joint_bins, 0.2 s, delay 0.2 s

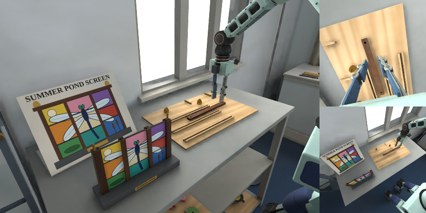R joints 49 53 28 86 -30 49 -89, 519 -281 80, 0 0 -100, -98 18 0, 36. Torso joints 380. Base. Camera 83 585 504, 62 -63 -46, -72 -69 -3

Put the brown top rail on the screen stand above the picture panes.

127 134 127 123 127 128 126 67 128 128 128 128
